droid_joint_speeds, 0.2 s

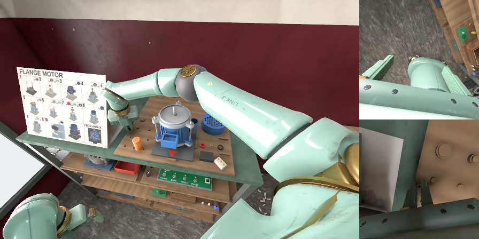R joints 103 6 -116 53 -102 80 -139, 641 -89 876, 13 -4 -99, -31 -95 0, 9. L joints 14 -2 -8 112 69 -159 78, 402 191 748, 0 0 -100, 0 -100 0, 110. Torso joints 283. Base. Head -34 43. Camera 158 -47 1324, 61 -41 -68, -56 -83 0

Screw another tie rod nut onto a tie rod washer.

[0.26, 0.09, 0.02, 0.24, 0.03, 0.17, 0.02, 1.00, 0.00, 0.00, 0.00, 0.00, 0.00, 0.00, 0.00, 0.00, 0.000, 0.000, 0.000, 0.00, 0.00, 0.00]
